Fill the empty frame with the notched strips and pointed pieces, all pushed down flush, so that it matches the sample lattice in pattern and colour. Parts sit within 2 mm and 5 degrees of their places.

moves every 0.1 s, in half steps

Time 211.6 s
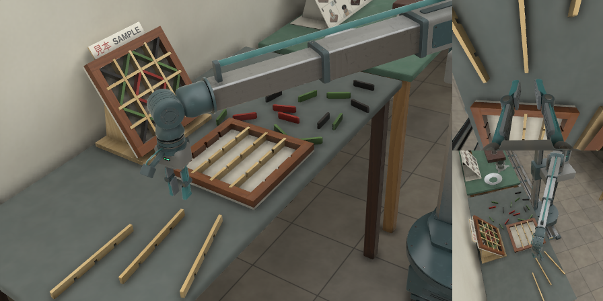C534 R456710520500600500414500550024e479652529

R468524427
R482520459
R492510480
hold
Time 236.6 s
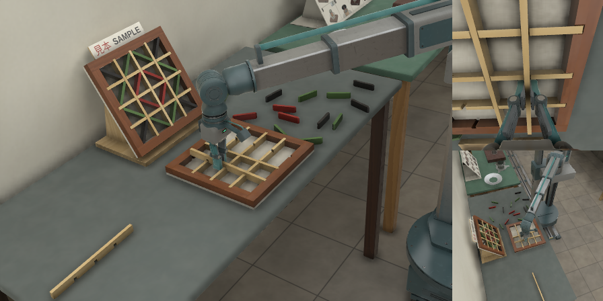C534 R480720563499600500440500420007e505660568

hold
R502506504501500498500
R499508502499500497500
R496510499
R496512499
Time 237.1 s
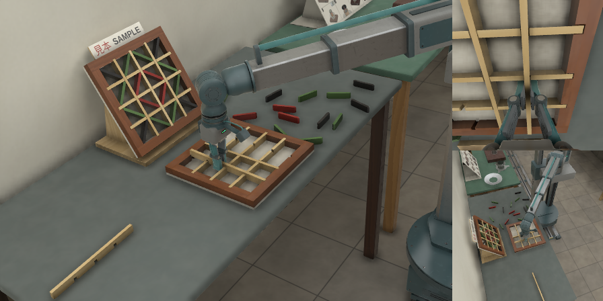C534 R480721563501600499440500420007e504661569

R494516498
R496514499
R496514499
hold
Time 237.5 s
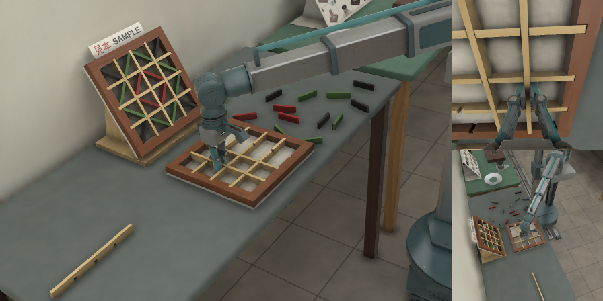C534 R480722563502600499440500420007e503662569

hold
hold
R496510499
R497512501
hold
R498514499
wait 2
R498516499
hold
R497518498
hold
R498520499
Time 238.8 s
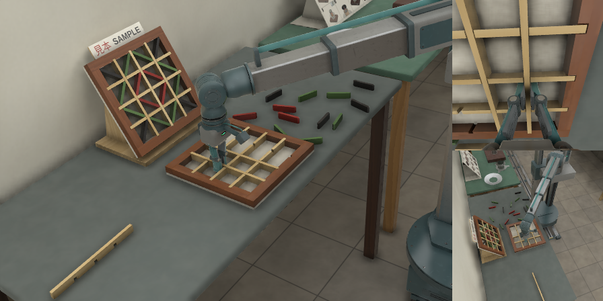C534 R480722563501600499440500420007e503663569

hold
hold
R498520499502500501515
R497520498502500501509
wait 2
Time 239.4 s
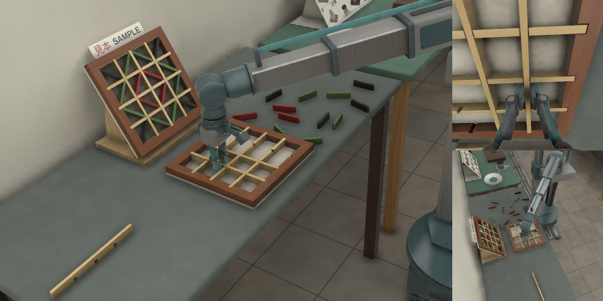C534 R480723563500600500440500420015e504663568

hold
hold
R498506499
R498482499
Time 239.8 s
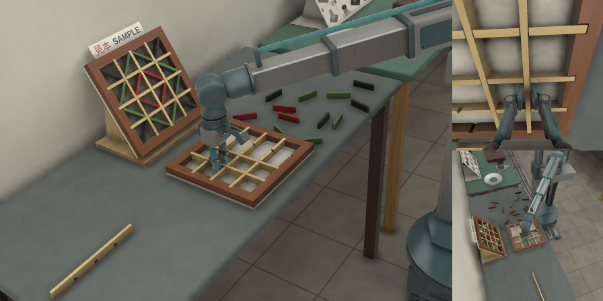C534 R480723563501600500440500420014e504663568

R493456493498506499508
R482426483497518498500
R462422460494538498500
R434442430489556498500
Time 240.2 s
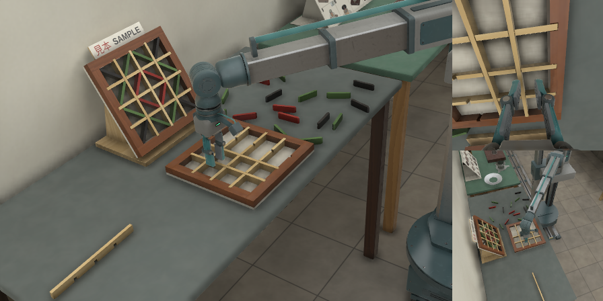C534 R476712559501600498431499428024e501655567

R411468407488570497500
R398486394485578497500
R394494386485580497500
R392494385486580500500
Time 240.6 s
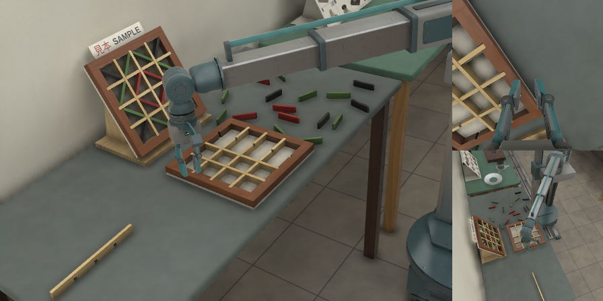C534 R460709542500599490407496463024e486651556

R392494385484580501500
R392496385485580504500
R393498388485582507500
R391498391485582507500
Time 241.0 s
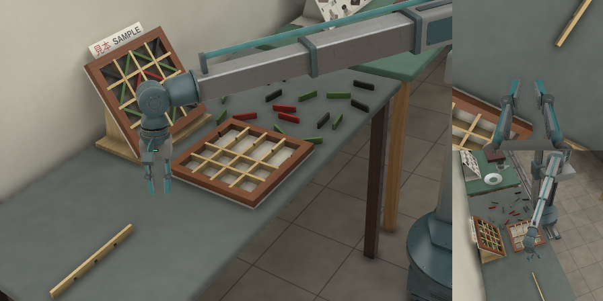C534 R442709524492598484401493508024e472651543

R394500396487578508500
R401504403489574509500
R417514416490564510500
R438524431493552510500
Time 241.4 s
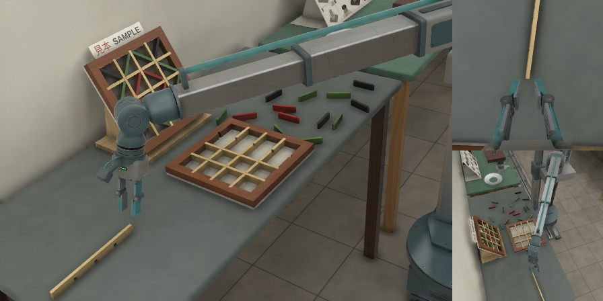C534 R427710509481597484412490547024e462653528

R458524454495536507500
R479518474
hold
hold
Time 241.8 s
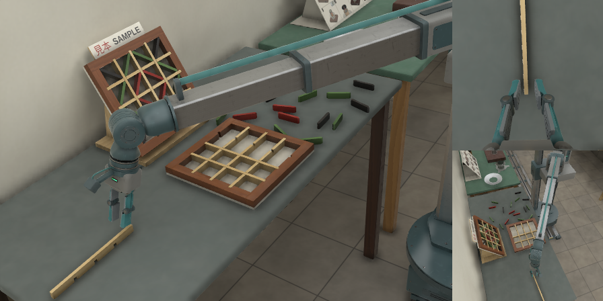C534 R423712504477596485419489557024e460656522

hold
R500524500500502500500
R499546497
R499560497
R499556497
